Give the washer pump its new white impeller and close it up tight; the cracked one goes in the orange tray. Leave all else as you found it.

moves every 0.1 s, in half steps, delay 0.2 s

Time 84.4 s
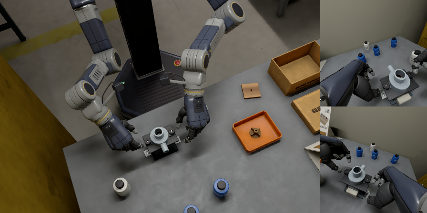C561 R457731351539591517539501408024t515519624i516571625m507544574r490540566l479539560e424730429 L489731356461591483462500592025t516481624i515424626m506457574r490460566l478461560e535709455

R506498527 L496496485
R491500511 L514496498
R483500508i501496500 L524498495t502495500
R481500513i500494500 L525498487t501493500
R486500522i500491500 L518498480t500490499
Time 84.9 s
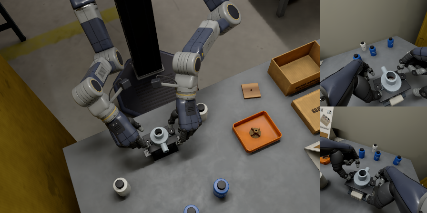C561 R460730353539591516538500408028t515519624i515581625m507544574r490540566l479539560e426730431 L485731354461591484462500593032t516487625i515424626m506457574r490460566l478461560e532708453

R494502528i501488500 L507498475t501485499
R510502526i502485499 L490498478t504482499
R521502522i504483499 L478498486t508482499
R504502526i504481499 L500494489t512487499
R482504525i505479499 L528494495t517488500
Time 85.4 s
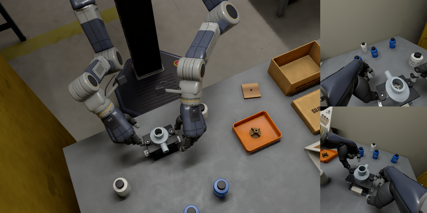C561 R457730356539591514536499407030t515519624i512584625m507544574r490540566l479539560e425732433 L487731348462591485462499593028t504483623i515424626m506457574r490460566l478461560e530706451

R477504496i505477498 L538496528t508499500e531510518
R484498458i500501500 L524498559t499507501e544526533
R515498447i498509501 L483500558t497509501
R541498457i498511501 L453500542t497506501
R532498477 L459498523
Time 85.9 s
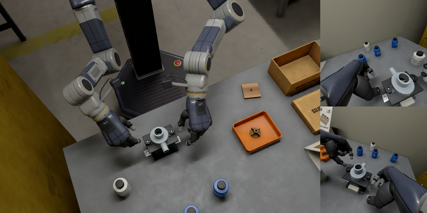C561 R454731353539591516538500408021t515519624i517566624m507544574r490540566l479539560e423731431 L492731354461591483462500592021t518477624i515424626m506457574r490460566l478461560e535708454

Lt499501500
hold
hold
hold
hold
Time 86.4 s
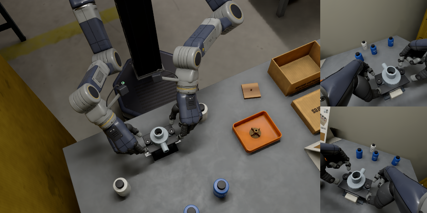C561 R459731349539591516538500408025t515519624i515575625m507544574r490540566l479539560e425728428 L485731358461591484462500592026t515481624i515424626m506457574r490460566l478461560e534711456

R507500523 L492498483
R512500541 L488498468
R502500529 L498498479
R489498510 L514498498
R485500509i501494500 L523498497
R485502513i501491500 L524500486t500494500
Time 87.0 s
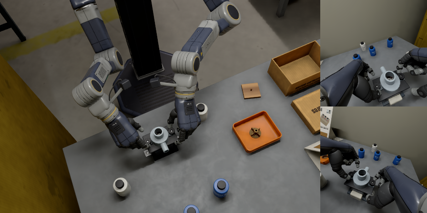C561 R460731353539591515538499407028t515519624i514581625m507544574r490540566l479539560e425731431 L484731354461591484462500593029t514485624i515424626m506457574r490460566l478461560e532708453

R488502521i501490500 L517500477t499492500
R496500524i501488499 L505500474t500487500
R512500523i502487499 L490502478t504484499
R521500521i504485499 L480500487t507485499
R504498526i504484499 L500496489t512489499
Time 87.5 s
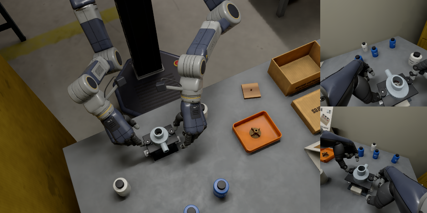C561 R456731356539591515537499407029t515519624i513582626m507544574r490540566l479539560e424732433 L488731350461591485462500593033t509489624i515424626m506457574r490460566l478461560e531706452

R482498525i504483499 L527496494t517490500
R474500490i503490499 L540500524t507500500e531510518
R481502454i499505500 L528498554t499506501
R515500447i499508501 L488498556
R543496462i499508501 L451500541t497505501
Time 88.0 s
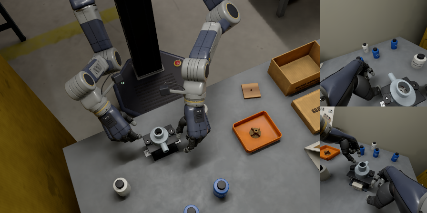C561 R453731358539591516538500407021t515519624i517566625m507544574r490540566l479539560e423733433 L491731349461591484462500593018t519474623i515424626m506457574r490460566l478461560e532706452

R544496500i499504500 L450500508
R525496531 L471500481
R506498527 L497496483
R491498509 L514496498
R485500509i501494500 L524496495t501496499
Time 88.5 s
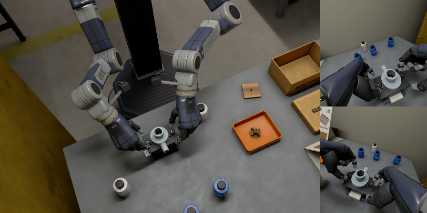C561 R460731353539591516538500408027t515519624i515577625m507544574r490540566l479539560e425730430 L484731354461591484462500592028t515483625i515424626m506457574r490460566l478461560e532709453

R483500514i501493500 L525498487t500494499
R488500521i501491500 L516496479t500491499
R497502527i502489500 L503496475t501489499
R512502527i503488500e511508514 L486498478t504488499
R522502525i504486499 L479498484t507488500
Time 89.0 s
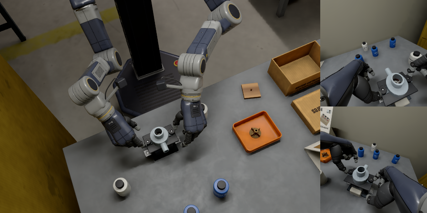C561 R457731355539591515538500407029t515519624i514582625m507544574r490540566l479539560e424732432 L488731351461591484462500593032t512488624i515424626m506457574r490460566l478461560e532707453

R506500527i504484499 L501496487t510493500
R482502525i504482499 L535496496t506500501
R475498491i503490499 L544494529t500505501e534508517
R486496454i499504500 L522496558t498506501
R516496446i499508501 L483500558
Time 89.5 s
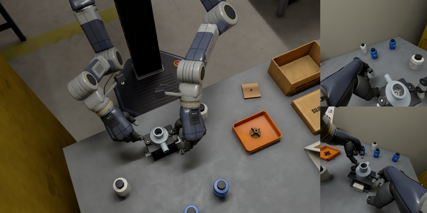C561 R455731360539591516538500407022t515519624i516569625m507544574r490540566l479539560e424734435 L489731346461591484462500593019t517475624i515424626m506457574r490460566l478461560e529705450

R541498462 L453500540
R539498500i499504500 L452500505
R525500533 L470500478
R505500528 L495498482
R491500511 L514498498
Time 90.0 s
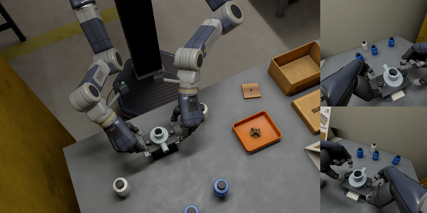C561 R459731351539591517539500408025t515519624i516574626m507544574r490540566l479539560e426729429 L485731356461591484462500592025t516481625i515424626m506457574r490460566l478461560e533710454

R486500507i502493500 L522500495
R484498512i501491500 L524502486t500493499
R488498521i501489500 L516500479t499490499
R497500527i502487499 L507500475t500485499
R513502525i503486499 L487500479t504483499
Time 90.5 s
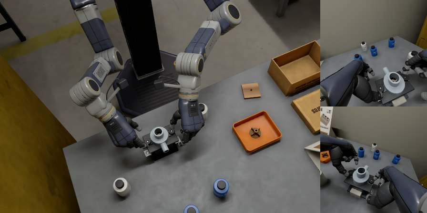C561 R458731354539591516538500407030t515519624i514583625m507544574r490540566l479539560e425731432 L487731352461591484462500593036t515492625i515424626m506457574r490460566l478461560e532708453

R522502523i504484499 L478500486t507486499
R504500526i504483499 L500500489t509492499
R480498524i504482498 L535498496t505500500
R474498490i502492499 L547496528t500506501e534508517
R483498455i499505501 L523498556t498508501
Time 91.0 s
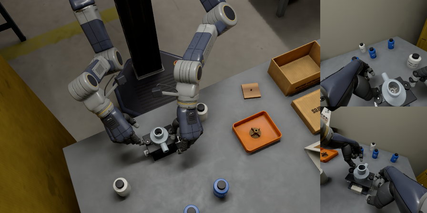C561 R456731358539591515536500407026t515519624i515575625m507544574r490540566l479539560e425734434 L485732346461591485463500593018t516474623i515424626m506457574r490460566l478461560e528705450

R515500447i499509501 L480500559
R540502459 L451498546
R534500478i499504500 L461498529
L485498513
hold
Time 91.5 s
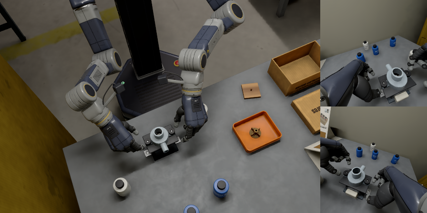C561 R457731350539591517539501408025t515519624i516573625m507544574r490540566l479539560e424728429 L487731357461591483462500592025t515481624i515424626m506457574r490460566l478461560e535711456

hold
R512498523 L491496500
R519498541 L483494499
R507498529 L484494502
R491500509 L492496503
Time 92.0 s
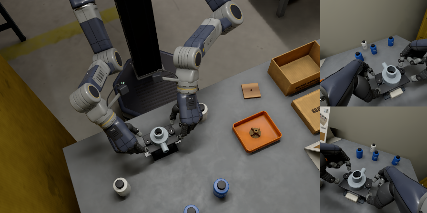C561 R460731350539591516538500408025t515519624i515575625m507544574r490540566l479539560e425729429 L485731358461591484462500592025t515481624i515424626m506457574r490460566l478461560e534711456

R483502508i501494500 L495498502
R481502513i501493500 L497498501
R486502522i501490500
R496502529i502488499
R513502530i502486499
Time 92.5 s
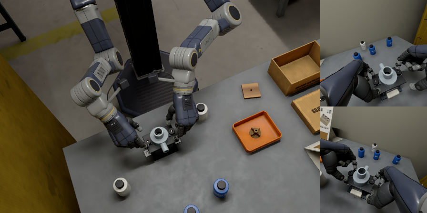C561 R458731354539591516538499408030t515519624i514583626m507544574r490540566l479539560e425731432 L483731358461591484462500592025t515481624i515424626m506457574r490460566l478461560e533711455

R523502528i504484499
R506500527i504483499
R486498522i504482498
R474498484i502492499
R480498447i499505501
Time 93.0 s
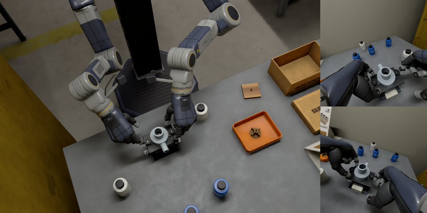C561 R456731359539591515536500407025t515519624i515574625m507544574r490540566l479539560e424734435 L481731358461591484462500593025t515481624i515424626m506457574r490460566l478461560e532711454

R512500444i499509501
R541498463
R543494502i499504500
R528494535
R507496529
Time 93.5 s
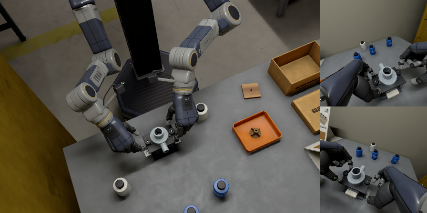C561 R457731350539591517539501408025t515519624i516573625m507544574r490540566l479539560e424728429 L482731358461591484462500592025t515481624i515424626m506457574r490460566l478461560e533711455

R490500513
R484502511
R482502516i501492500
R485500524i501490500
R493500530i501486499
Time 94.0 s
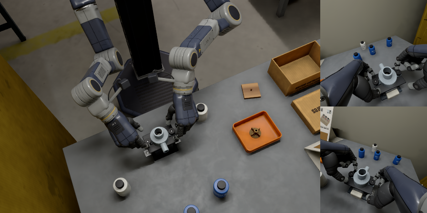C561 R459731354539591516538500408029t515519624i515582625m507544574r490540566l479539560e425731431 L482731358461591484462500592025t515481624i515424626m506457574r490460566l478461560e533711455

R508502530i502481499
R516502527i503475499
R496500529i505470499
R473500527502492501500i506467498 L501496507500498500500
R470500498502480501500i506462497 L501496507500486500500
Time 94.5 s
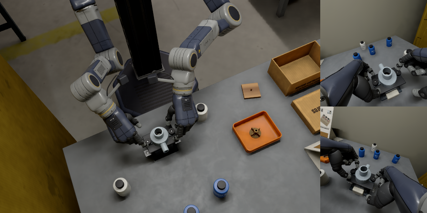C561 R458731357540591514536499407035t515519624i512593625m507544574r490540566l479539560e425733434 L482731357461591484462500592025t515481624i515424626m506457574r490460566l478461560e533711454

R487496461502470501500i503479496 L499496506499472502500
R516498444502464501500i499507501 L497500501500466500500e483492488
R544500450500462500500i498516503 L498504499500464500500
R547496473498464499500i498515503 L499500502500462500500
R541492496499466497500i498517503 L499498506500464500500
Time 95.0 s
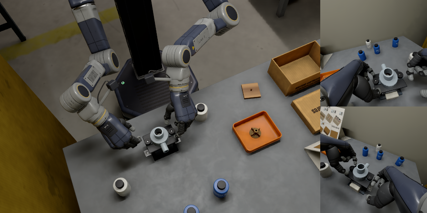C561 R455730353535591523554501416018t515519624i517560622m507544574r490540566l479539560e422726426 L482730358464591478446500584025t515481624i515424626m506457574r490460566l478461560e530710454

R524494506500476500500i499507501 L504496506500476500500
R509496504498488499500i500502500 L502498505500488500500
R504498502
Ri500499500
Ri500499500
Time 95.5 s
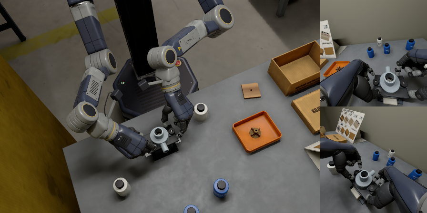C561 R463730350528591532574500433026t515519624i515577625m507544574r490540566l479539560e423716418 L483730358471590469426500568025t515481624i515424626m506457574r490460566l478461560e525709451

hold
Rt500504500i500496500 Lt500496501i500506500
R499502502t500512500i500488500 L499500502t500488501i500513500
R497504501i500488500 L500504500t500488500i500513499
Rt500511500i501488500 Lt500487500i501514500
Rt500509500i501494500 Lt500495500i501507500
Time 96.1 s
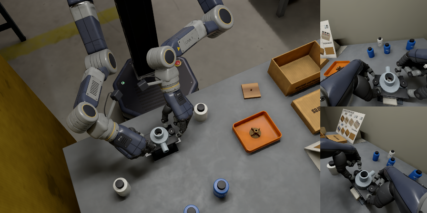C561 R463730349529591531574500433020t515522624i515572625m507544574r490540566l479539560e423717419 L482731358471591469426500568019t515478625i515429626m506457574r490460566l478461560e525709451

Rt499500500i501495500 Lt500498499i500503499
Rt500505498i501492497m500500499l500500499 L499500502500502500500t501489496i502511495m500500498r500500498l501500498
R501498503499510502500t501513495i502484494m500500497r500500497l500500497 L499500502500510500500t502481493i503519492m500500497r500500497
R500498504499520502500t503521492i504478491l501500497 L501498503500520500500t502478492i504522491l501500497
R499496506500528500500m500500497r500500497 L503498503500528500500t501482494i503519493m500500497r500500497l501500497
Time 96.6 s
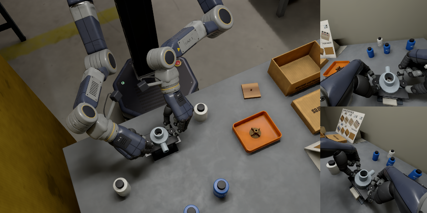C561 R462731349529591531574500432007t515531625i516562626m507544574r490540566l479539560e422717418 L482731358471591469427500568007t515470625i515438626m506456574r490460566l479461559e525709451

R498496505500534500500t503522492i503479491m500500497r500500497l501501497 L503498503500534500500t501480493i504521492m500500497r500500497
R499496506500536500500t504520493i501478491m500500497 L503496503500536500500t501479492i504522491m500500497l501500498e526498510
R499496506500536500500m500500497r500500497e516526529 L504496502500536500500m500500497r500500497l500500498
R498498505500536500500t508520493m500500497r500501497l500500498 L502496501498538499500t501480493m500500497l500500498
R498498504500538500500 L502496501497538501500
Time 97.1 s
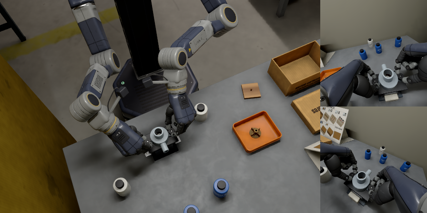C561 R463731349535591523553500415005t512532623i516561625m507544569r490540561l479540555e424724425 L482731358464591478447499585005t516467624i518439625m507456569r490460561l479461555e530710453

R497498503500538500500t510520493m500500497r500501497l500500498 L504496502499536502500m500500497r500499497l500499498
R499498506498536499500t510517495i501481493m500500497l500501498 L504496502500536500500
R503498508500536500500t509519494i501480492r500501498 L503496499500538500500
R506498507500536500500t510520493i502479491m500501498 L503496499499538502500t503481493m500499498r499499499l500499499
R507500508500532500500i503480492r500501499l500501499 L503496499497534501500
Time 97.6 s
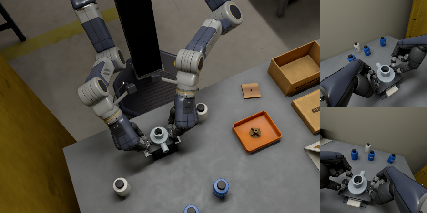C561 R462731349542591509521500402004t512533623i517560625m507544565r490541557l479540552e428731432 L482731358459591492479499598004t516467624i519440625m507456565r490459557l479460552e534710455

R508500506500526500500t512520493r499501499 L500496500497528501500
R511498505500514500500 L499496502499516502500r500498499l500499499
hold
Rt511520492i503484493r500501500 L498496504500502500500
Lt498479492
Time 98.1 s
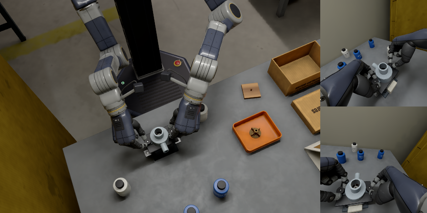C561 R461731349542591497494500400002t512534623i516557624m507545563r490542556l478542551e430734437 L482732357458591502505500600005t520468624i519440625m507455563r490458556l478459551e533708453

Rt509515495i502488495 Lt498484495i501516494
R515498505t503505499i501496499 L498494504t499495498i500505498
R515496505t500499500i500501500r500499500 Lt500501500i500499500
R515496505500498500500t501497500i500502500 Lt500502500i500498500
Rt502497500i500502499 L500494504t500503500i500497500
Rt503496500i500503499 Lt500504500i501496500
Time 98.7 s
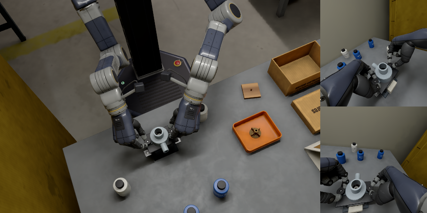C561 R461730349542591497493500400005t510532623i516559625m507545563r490543556l478542551e430733437 L482731357458591503506500600007t520470624i518439625m507455563r490457556l478458551e533707453

Rt504488501i499513500m500498503r500499504l500499504 Lt498511500i500487500m500501505r500502504l500502504
Rt504486501i499516501m500499504l500499503 Lt497510500i498485500m500501506l500501503
Rt503491501i500513501m500499509r500499507l501498506 Lt496507500i497484500m500500506r500502507l501502506
Ri500504500m499500508r500499505l501499503 Li497495500m500500506r500500504l501501502
Rt500501500r500499504l500500503 Lt498501500i499502500m500500506r500500504l500500502
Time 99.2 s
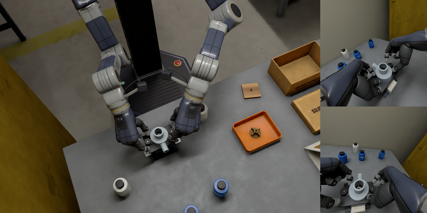C561 R463730349542591498494500400025t514519624i515574625m507544566r490541560l478541554e430733437 L482731358458591503506500600024t518480624i517425625m507456567r490459559l478460554e533707453

R499500502500496500500m500500503r500500502l500500502 L500498504500496500500i499504500r500500502l500500502
R499500502500490500500m500500502r500500502 L500498504500490500500r500500502
R499498502500480500500 L500500504500480500500r500500502e508502506
R500496500500470500500l501500501 L499502506500468500500l500500502
R498496499500464500500r500500501 L499500506500464500500r500501501
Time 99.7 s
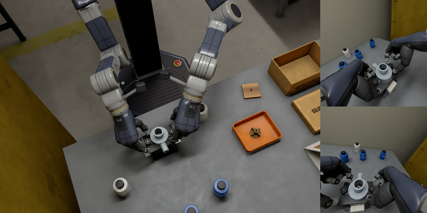C561 R463731349542591500500500400026t515518624i515576625m506543574r490540565l478540558e430733436 L482731358458591500501500600026t515482624i515425625m507456574r490459564l478460558e533708453

R498498499500462500500 L498500505500464500500
R498498499498464499500 L496500505500464500500l501500501
R500498500498464499500 L496500505500464500500
R502498501500464500500 L500498504500464500500
R503498499500464500500l500499501 L501498503501462498500e485492489
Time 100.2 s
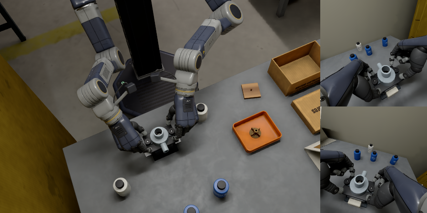C561 R463730349540591514533500406026t515518624i515576625m506543574r490540566l479540559e427729430 L482731358460590486468500595026t515482624i515425625m507456574r490460566l478461559e534710455

R500500500500464500500 L498498504501462498500
R498498499500464500500 L498498504500464500500
R500498500500466500500 L498498505500466500500
R504498502500468500500 L500498504500468500500
R502498501500478500500 L498498504500478500500
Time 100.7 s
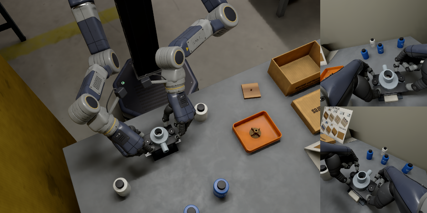C561 R462730349532591527563500422026t515518624i515576625m506543574r490540566l479539560e424722423 L482731358467591474437500578026t515482624i515425625m507456574r490460566l479461560e529709452

R501498503500488500500 L499498502500488500500
L501498503
L501498503500498500500
R499498502498500499500
hold
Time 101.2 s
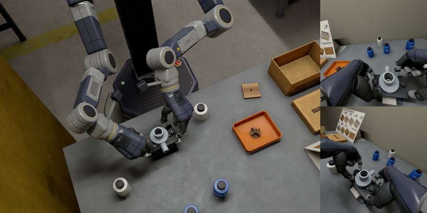C561 R462730349528591532574501433026t515518624i515576625m506543574r490540566l479539560e423716418 L482731358471591469426500568026t515482624i515425625m507456574r490460566l479461560e525709451

hold
R501498503t500504500i500497500 Lt499496500i500503500
Rt500512500i500489500 L501500503t499488500i500511500
R501500503 Lt500488500
Rt500511500i500489500 Lt500489500i500511500
R501500503t500509500i501489500 Li501507500
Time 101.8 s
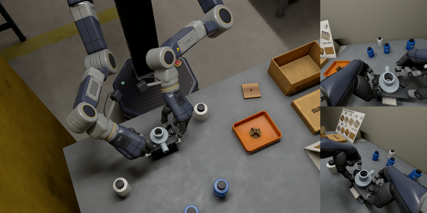C561 R462730349528591531574500433021t515522624i515573625m506543574r490540566l479539560e423717418 L482731358471591469426500567021t515478624i515428625m507456574r490460566l479461560e525709450

Rt501504499i501495499m500500499r500500499l500501499 Lt501496499i501505499m500500499l500500499
Rt501511496i502490496m500500497r500500497l500501498 L501500503t501488496i502512496m500500497r500500497l500500497
Rt502519492i503483492l501500497 L501500503t502480492i503519492
Rt502520492i503482492m500500497r500500497l501500497 Lm500500497r500500497
R501496503500500500500t502521492i503481493m500500497r500500497 Lt502479492i503520492m500500497r500500497l501499498
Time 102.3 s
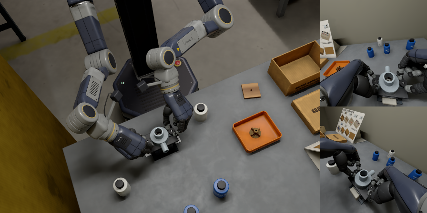C561 R462731349528591531574500433006t515531624i516562625m506544573r490540565l479539559e423717419 L482731358471591469426500568007t515469624i516438625m507456573r490460565l479460559e525709451

Rt502520493m500500497r500500497l501500498 Lt502479493m500500497l501499498
Rm500500497r500500497l500500498 Lm500500497r500500497l501499498
R501496503500502500500m500500497r500500497l500500498 L503498503500502500500m500500497r500500497l500500498
R501496503500510500500 L503498503500510500500
R500496504500520500500t503521493m500500497r500501497l500501498 L503496503500518500500m500500497r500499497l500500498
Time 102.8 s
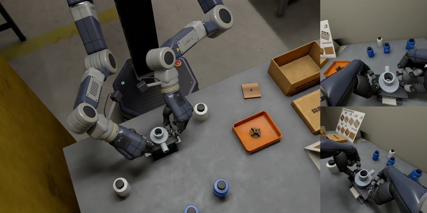C561 R462731349528591531574500433005t515532624i516561624m506544569r490540561l479539555e423717419 L482731358471591469426500568005t515468624i515439624m507456568r490460561l479459555e525709451

R500498504500528500500 L503496503500528500500e525500509
R498498504500534500500m500500497l500501498 L502498501498534499500m500500497l500499498
R498498504500536500500 L502496501499536502500
R500498504500536500500t506521493m500501498r499501499l500501499 L502496501499538502500t500483494i503517494m500499498r499499499
R498500504498538499500 L500496500500538500500t499481493i503519493l500499499
